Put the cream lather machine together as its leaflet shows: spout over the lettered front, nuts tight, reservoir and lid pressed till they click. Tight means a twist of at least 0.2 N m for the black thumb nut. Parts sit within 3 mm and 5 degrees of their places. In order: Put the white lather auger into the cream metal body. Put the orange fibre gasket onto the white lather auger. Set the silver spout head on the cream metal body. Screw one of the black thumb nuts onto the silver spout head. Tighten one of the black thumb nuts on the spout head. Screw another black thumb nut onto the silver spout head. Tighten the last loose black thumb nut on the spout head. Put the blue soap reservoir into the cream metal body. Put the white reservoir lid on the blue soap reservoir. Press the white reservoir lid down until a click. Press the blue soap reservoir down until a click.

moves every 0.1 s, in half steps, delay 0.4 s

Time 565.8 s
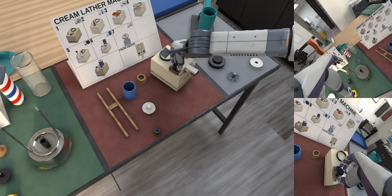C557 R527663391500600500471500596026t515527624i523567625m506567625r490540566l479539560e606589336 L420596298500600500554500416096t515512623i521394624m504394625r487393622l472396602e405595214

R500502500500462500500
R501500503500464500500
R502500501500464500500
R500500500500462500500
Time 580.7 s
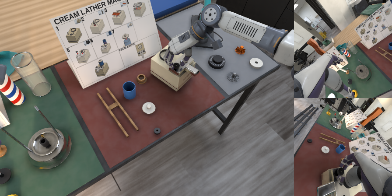C557 R527664391500600500402500482026t515527624i524567625m506567625r490540566l479539560e603605338 L420597298500600500554500416096t515512623i521394624m504394625r487393622l472396602e405595214

R500504500501486498500
hold
hold
R500500500498500499500
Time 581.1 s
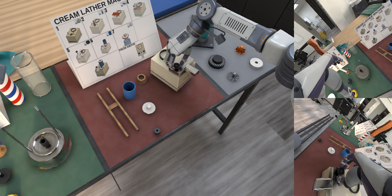C557 R527664391499600500409500460026t515527624i524567625m506567625r490540566l479539560e594607339 L420596298500600500554500416096t515512623i521394624m504394625r487393622l472396602e405595214

hold
R499500502500500500500
Rt500505500i500496500m500495500
hold
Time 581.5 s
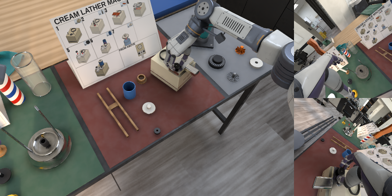C557 R527665391500600501411500454026t515527624i524567625m506567625r490540566l479539560e592608340 L420596298500600500554500416096t515512623i521394624m504394625r487393622l472396602e405595214

Rt500505500i500496500m500495500
Rt500502500i499500500m500500499
Rt500504499i499498500m500497499l500500499
Rt501508498i499496499m500495498r500500497l500500498
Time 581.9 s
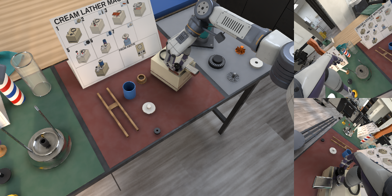C557 R527665392500600500411500454022t515529624i524566625m506565626r490540566l479539560e591608340 L420596298500600500554500416096t515512623i521394624m504394625r487393622l472396602e405595214

Rt501511496i500494498m500493497l500500497
Rr500500497l501500497
Rt500511497i499494499m500493498r500500497
Rr500500497l501501497
Rr500500497
R500500500500502500500i499494498r500500497l500500498
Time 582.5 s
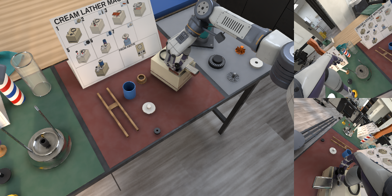C557 R527665391500600500411500454018t515531624i524564625m506564625r490540564l479539558e591608340 L420596298500600500554500416096t515512623i521394624m504394625r487393622l472396602e405595214

R500500500500510500500r500501497l500500498
R500500500500520500500
R503500499500530500500t500508498i500497499m500495498l500501498e540488495
R503500499500536500500r499501499
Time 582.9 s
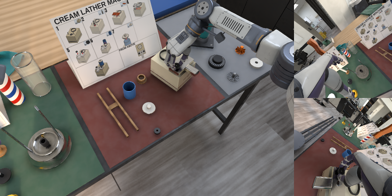C557 R527665391500600500411500454017t515531624i524564626m506564626r490540560l480540554e591608340 L420596298500600500554500416096t515512623i521394624m504394625r487393622l472396602e405595214

R502500501500536500500t502508498r499501499l500501499
R500500500500536500500t502509498i499496499m500494498
R501500498502538501500t502510498m500493498r500501499l500501499
R501500498501538503500t502510497
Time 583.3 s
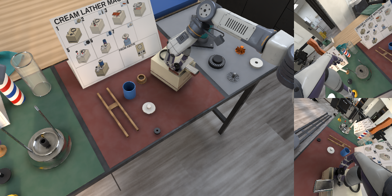C557 R527665391500600500406500467017t514531624i524563625m506564626r491541558l479540552e597607339 L420596298500600500554500416096t515512623i521394624m504394625r487393622l472396602e405595214

R500502500499536502500t502511497i499495499r500501499e527484491 Le500502500
R500502500500536500500m499493497
R500502500501536498500
R500502500500538500500
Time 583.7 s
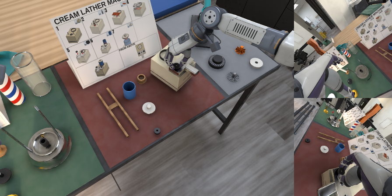C557 R527665391500600500400500494017t514531624i524563625m507564626r490542557l479541551e605605337 L420597298500600500554500416096t515512623i521394624m504394625r487393622l472396602e405595214

R500502500500538500500
R500502500500536500500
R500502500500536500500
R500502500500538500500e499470497
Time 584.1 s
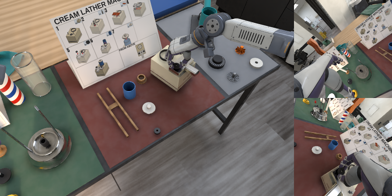C557 R527665391500600500402500521017t515531624i524563625m506563626r490543556l478541551e611601336 L420596298500600500554500416096t515512623i521394624m504394625r487393622l472396602e405595214

R500502500498538499500
R500502500498536499500
R500502500500532500500
R499502502500526500500e500504500
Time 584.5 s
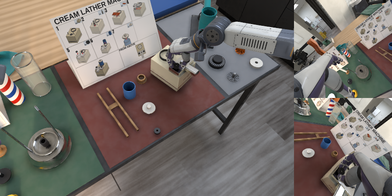C557 R527665391500600500412500547017t515531624i524563625m506563625r490543556l478541551e613597334 L420596298500600500554500416096t515512623i521394624m504394625r487393622l472396602e405595214

R499502502500516500500
hold
hold
hold
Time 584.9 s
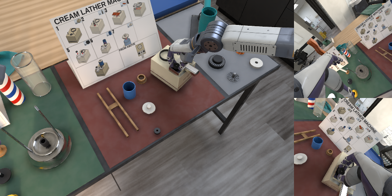C557 R527665391500600500427500569017t515531624i524563625m506563625r490543556l478541551e612592334 L420596298500600500554500416096t515512623i521394624m504394625r487393622l472396602e405595214

R500502500500510500500
R500502500500522500500
R500502500500530500500t503511496
R500502500500536500500
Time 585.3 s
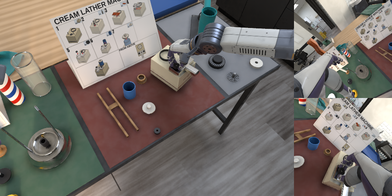C557 R527665391500600500432500574017t515531624i524563625m506563625r490543556l478541551e612593334 L420596298500600500554500416096t515512623i521394624m504394625r487393622l472396602e406596215

R499502502500538500500
R499502502500536500500
R497500501500536500500
R497502501500538500500e472490507
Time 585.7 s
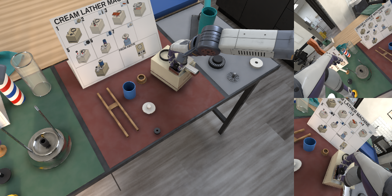C557 R527665391500600500440500580017t515531624i524563625m506563625r490543556l478541551e611593334 L420596298500600500554500416096t515512623i521394624m504394625r487393622l472396602e406596214

R497502501500536500500t502512497i499495498m500496498
R497500501498536499500
R497500501498538499500
R497500501500536500500
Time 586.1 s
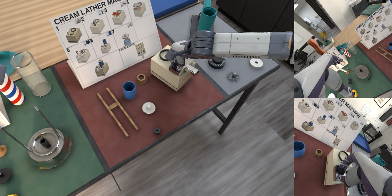C557 R527665391500600500468500595017t516531624i524563625m506562625r490543556l478541551e608592335 L420596298500600500554500416096t515512623i521394624m504394625r487393622l472396602e406596215

R499500502500536500500
R499500502500538500500
R499500502500538500500
R499500502498536499500e462494506
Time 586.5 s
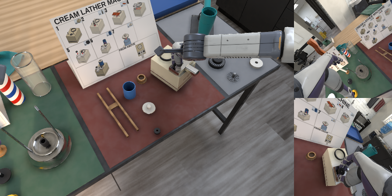C557 R526665391500600500496500600017t515531624i524562625m506563625r490543556l478541551e602591337 L420596298500600500554500416096t515512623i521394624m504394625r487393622l472396602e406596215

R499500502498536499500
R497500501500536500500
R497500501500532500500
R499500502498526499500
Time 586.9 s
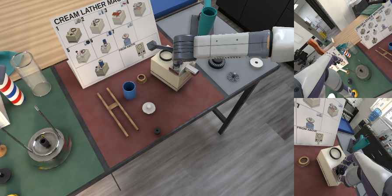C557 R526665391499600500523500597017t515531624i524562625m506563625r490543556l478541551e596591338 L420596298500600500554500416096t515512623i521394624m504394625r487393622l472396602e406596215

R499500502498516499500
hold
hold
R499500502500510500500
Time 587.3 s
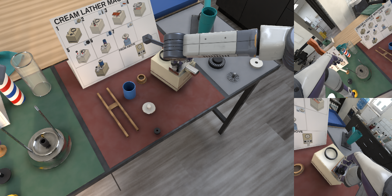C557 R526665391500600500547500588017t515531624i524562625m506563625r490543556l478541551e588591339 L420596298500600500554500416096t515512623i521394624m504394625r487393622l472396602e405595214

R499500502500520500500
R499500502500526500500
R499500502500530500500
R499500502500532500500e467502500
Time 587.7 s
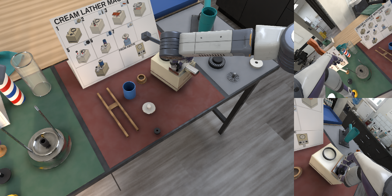C557 R526665391500600500554500584017t515531624i524562625m506563625r490543556l478541551e586591339 L420596298500600500554500416096t515512623i521394624m504394625r487393622l472396602e405595214

R499500502500534500500
R499500502500534500500
R499500502500532500500
R501500503500532500500
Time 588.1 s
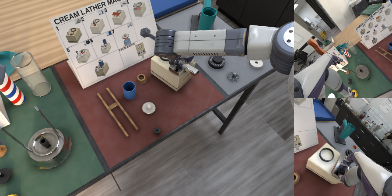C557 R526665391500600500568500573017t514531624i524562625m506563625r490543556l478541551e582593339 L420596298500600500554500416096t515512623i521394624m504394625r487393622l472396602e405595214

R501500503500532500500
R501500503500534500500
R501500503500532500500
R501500503500530500500t505512497m500496499
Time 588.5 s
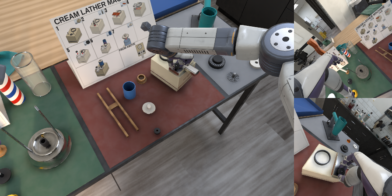C557 R526665391500600500584500555016t514531624i524562625m506563625r490543556l478541551e575594339 L420596298500600500554500416096t515512623i521394624m504394625r487393622l472396602e406595214

R501500503500524500500
R501500503500514500500
hold
hold
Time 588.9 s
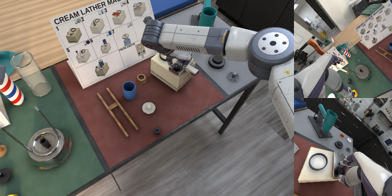C557 R526665391500600500594500533016t514531624i524562625m506563625r490543556l478541551e569597339 L420596298500600500554500416096t515512623i521394624m504394625r487393622l472396602e406595214

R501498503t503509498i499496499m500496499
Rt501503500i500499500m500499500e498492499
R501498503t500499500i500501500m500501500
R501498503500498500500t500497500i500503500m500503500
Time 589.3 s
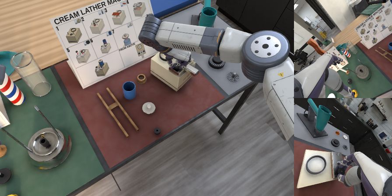C557 R526665391500600500598500522016t515531624i524562625m506563625r490543556l478541551e567598338 L420596298500600500554500416096t515512623i521394624m504394625r487393622l472396602e405595214

R501498503500490500500i500503500m500503500
R500496500500480500500i500502500
R501494498498470499500t500499500r500499501l500499501
R501494498500464500500t500499500i500501500r500497503l501497503
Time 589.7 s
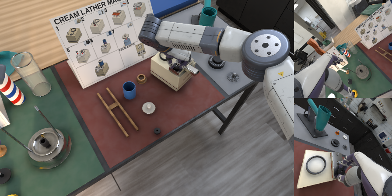C557 R526665391500600500598500522018t515530625i524563625m505563626r490543556l478541551e566598338 L420596298500600500554500416096t515512623i521394624m504394625r487393622l472396602e405595214

R501496498500464500500m501501500r500498506l500498505
R500498500500464500500
R500500500500464500500r500500503l500500502e529484500
R500500500500462500500t500499500r500500502l501500502
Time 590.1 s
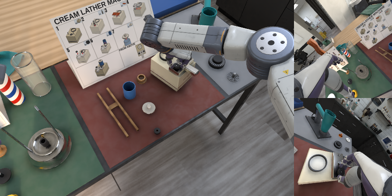C557 R526664391500600500593500536023t515528624i524566625m505567626r490542556l478541551e570596339 L420597298500600500554500416096t515512623i521394624m504394625r487393622l472396602e405595214

R500498500500462500500r500500502
R500500500499464502500r500500502
R500500500499464502500r500500502l500500502
R500500500500464500500r500500502
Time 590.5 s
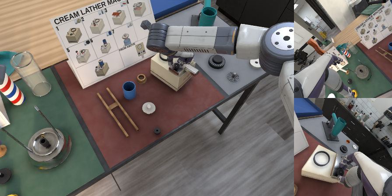C557 R526664391500600500580500559025t515527624i524567625m506567626r490540562l478539556e577593339 L420597298500600500554500416096t515512623i521394624m504394625r487393622l472396602e405595214

R500500500500464500500r500500502l500500502e532490498
R500500500500464500500
R501500498500464500500
R503500499500462500500
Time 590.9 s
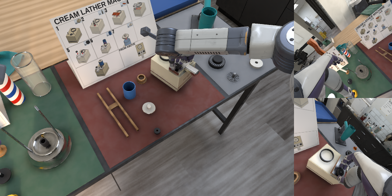C557 R526664391500600500561500580026t514526624i524567625m506568626r490540564l479539557e584591339 L420596298500600500554500416096t515512623i521394624m504394625r487393622l472396602e405595214

R502500501499464502500
R500500500499464502500
R500500500500464500500e532498493
R502500501502464501500
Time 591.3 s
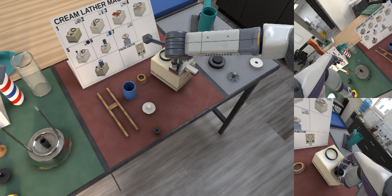C557 R526664391501600500536500593026t514526624i524567625m506568626r490540566l479539559e591590339 L420596298500600500554500416096t515512623i521394624m504394625r487393622l472396602e405595214

R501502498502464501500
R500500500500464500500
R500500500500464500500
R500500500499462502500e526500492
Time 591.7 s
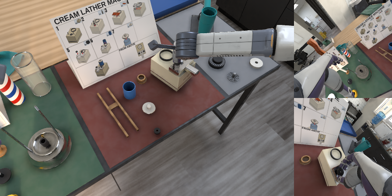C557 R526663391500600500509500600026t514526624i524567625m506568626r490540566l479539559e599590338 L420596298500600500554500416096t515512623i521394624m504394625r487393622l472396602e405595214

R500500500499462502500
R502498501500464500500
R502500501500464500500
R500502500500464500500
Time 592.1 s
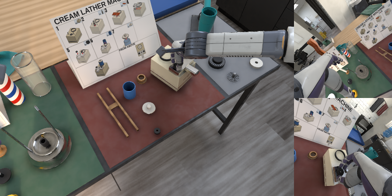C557 R526664391501600500485500599026t514526624i524567625m506568626r490540566l479539559e605591336 L420596298500600500554500416096t515512623i521394624m504394625r487393622l472396602e405595214

R502502501500464500500
R502500501499464502500
R502498501499464502500
R500500500500462500500e505504498
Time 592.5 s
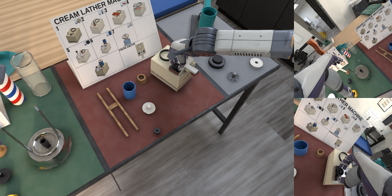C557 R527663391500600500455500589026t514526624i524567625m506568626r490540566l479539559e610592335 L420596298500600500554500416096t515512623i521394624m504394625r487393622l472396602e405595214

R500502500500462500500
R500500500500464500500
R500500500500464500500
R502500501500462500500
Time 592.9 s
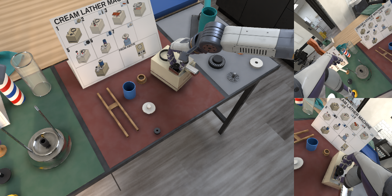C557 R527664391500600500432500574026t514526624i524567625m506568626r490540566l479539559e613594334 L420596298500600500554500416096t515512623i521394624m504394625r487393622l472396602e405595214

R502500501500462500500
R499500502500464500500
R499500502500464500500
R500500500500462500500e484512506
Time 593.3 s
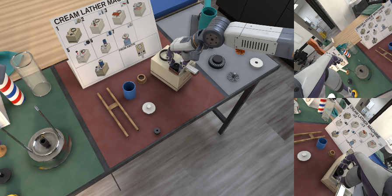C557 R527664391500600500415500553026t514526624i524567625m506568626r490540566l479539559e613596334 L420596298500600500554500416096t515512623i521394624m504394625r487393622l472396602e406595214

R500500500500462500500
R500500500500462500500
R500502500500464500500
R500500500500464500500
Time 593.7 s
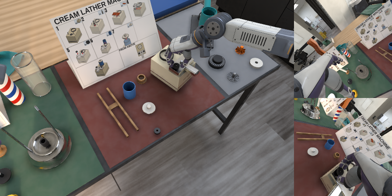C557 R527664391500600500404500527026t514526624i524567625m506568626r490540566l479539559e612601335 L420596298500600500554500416096t515512623i521394624m504394625r487393622l472396602e406595214

R500500500500462500500
R500500500500462500500
R500504500500464500500
R499506502500464500500e454504509
